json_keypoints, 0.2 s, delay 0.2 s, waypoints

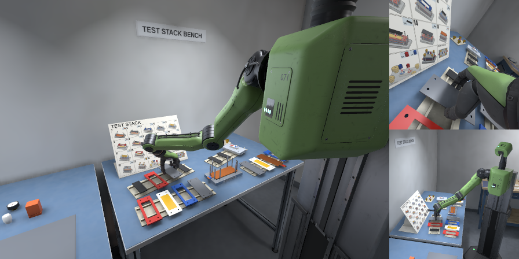R 377 -503 43, -1 -1 -100, -78 -62 2, 53, tips 15 12 124, 24 80 125, 6 81 125, -10 41 59. Base. Camera 328 341 559, -9 -94 -32, -100 10 1
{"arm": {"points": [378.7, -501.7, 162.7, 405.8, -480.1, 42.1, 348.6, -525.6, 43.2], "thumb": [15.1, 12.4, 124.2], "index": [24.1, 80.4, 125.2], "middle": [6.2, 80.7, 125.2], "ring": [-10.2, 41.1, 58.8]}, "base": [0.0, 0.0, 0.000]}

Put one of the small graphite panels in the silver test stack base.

{"arm": {"points": [388.2, -490.9, 171.1, 402.6, -460.1, 52.3, 369.9, -508.8, 50.2], "thumb": [15.9, 27.3, 122.6], "index": [23.1, 72.6, 124.8], "middle": [6.0, 73.3, 123.6], "ring": [-10.2, 42.3, 56.3]}}
